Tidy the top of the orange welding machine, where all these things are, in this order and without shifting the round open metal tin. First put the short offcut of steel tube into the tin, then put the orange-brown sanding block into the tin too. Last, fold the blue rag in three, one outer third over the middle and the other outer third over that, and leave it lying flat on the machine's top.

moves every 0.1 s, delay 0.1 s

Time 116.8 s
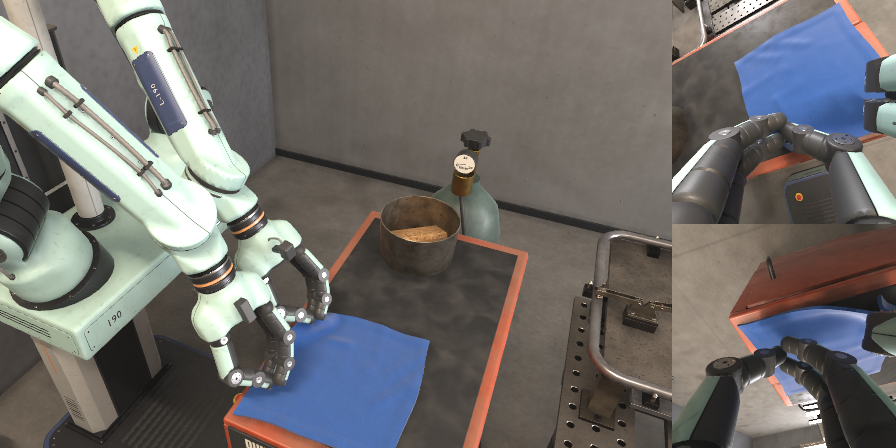C536 R472663372537591484565487575001t500487675i515511677m485511677e390531382 L487661402549585482437521425000t500507673i515495675m485489677e413538461

R492505500496497497500
R492506501496497497500t500493501
R494508500497498498500
R495510500498498498500
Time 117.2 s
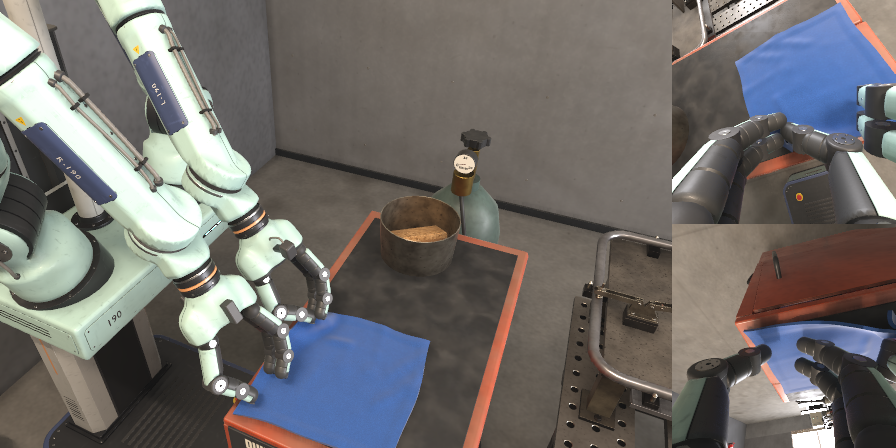C536 R469666372542589481561488579033t500471677i515527678m485527678e391530383 L487661402549585482437521425000t500507673i515495675m485489677e413538461

R498510500 L500500500
R499509500
hold
R500503501t500499500
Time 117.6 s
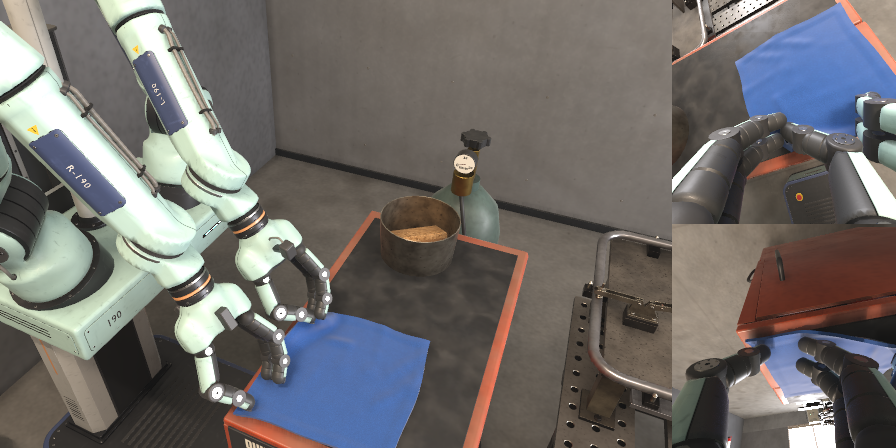C536 R468669371544588481559488580034t500471677i515528678m485527678e393531381 L487661402549585482437521425000t500507673i515495675m485489677e413538461

R500503501500500500500
Ri500501500
Rt500499500
R500503500
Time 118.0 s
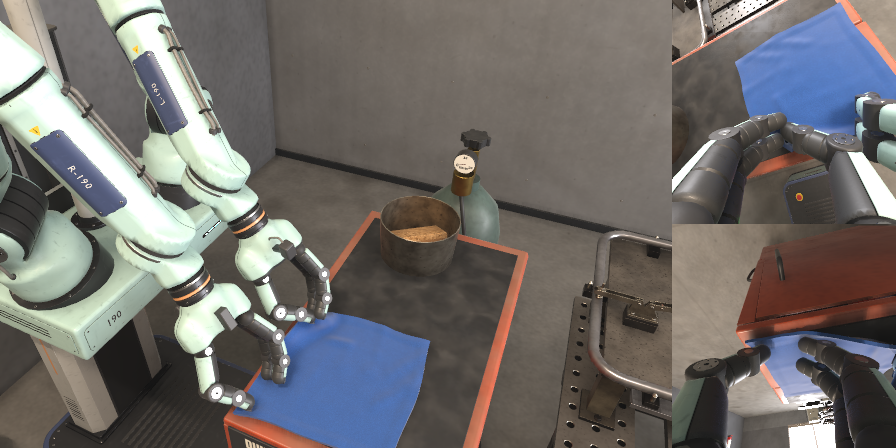C536 R468669372544588480559488579034t500471676i515527678m485527678e393532381 L487661402549585482437521425000t500507673i515495675m485489677e413538461

hold
Ri500501501
hold
Rt500500501i500500501m500498500
R501502502501501500500t500504501i500496501m500495500
R501503503502503500500
R502503504502504499500t500505500i500495500m500495500
R502504504503505499500t500506500i500494500m500495500
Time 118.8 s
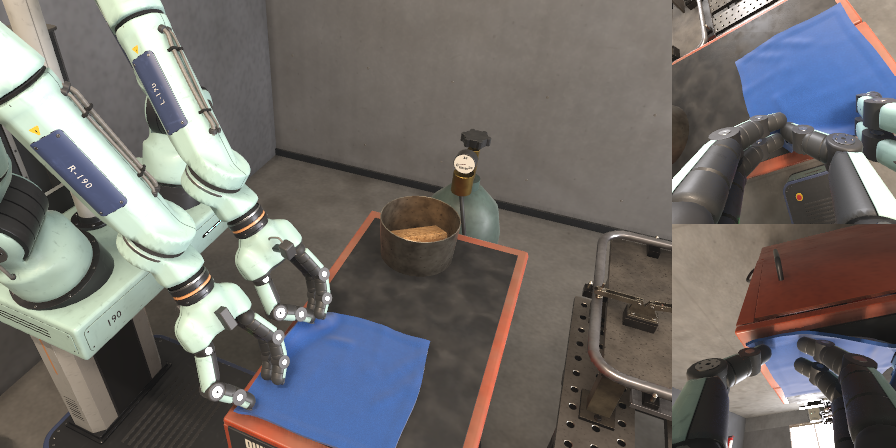C536 R468669372544588480562487578028t500474677i515525678m485523678e393532381 L487661402549585482437521425000t500507673i515495675m485489677e413538461

R502504504503505499500t500505500i500495500m500495500
R502503504503504499500t500504500i500496500m500495500
R501503504503504499500t500504501i500496501m500495500
R501503503502504500500t500504501i500497501m500495500
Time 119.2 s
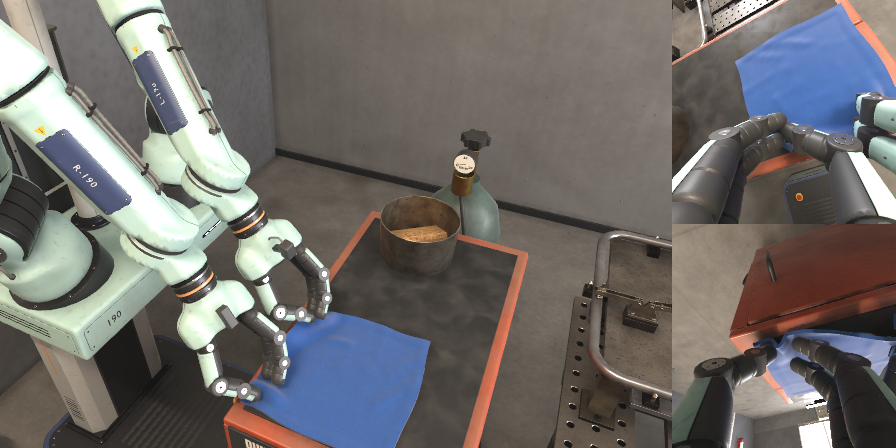C536 R469669374544588481566483573014t500481676i515518677m485518678e393532380 L487661402549585482437521425000t500507673i515495675m485489677e413538461

R501503503502503500500t500503501i500497501m500495500
R501504502501502500500t500504501i500496501m500494500
Rt500504500i500496501m500494500
Rt500505500m500494500 Li500504498
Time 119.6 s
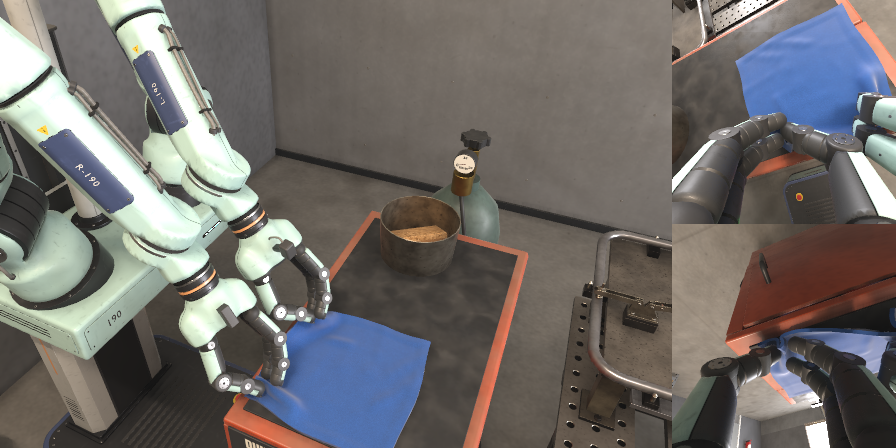C536 R470669375544588480569481570003t500487677i515513677m485512678e394532381 L487661402549585482437521425000t500507673i515495675m485489677e413538461

Rt500505500i500502501m500494500
Rt500505500i500502500m500494499
R500501499500500502500t500505500m500494499
R502498498501500503500m500497499e503496512
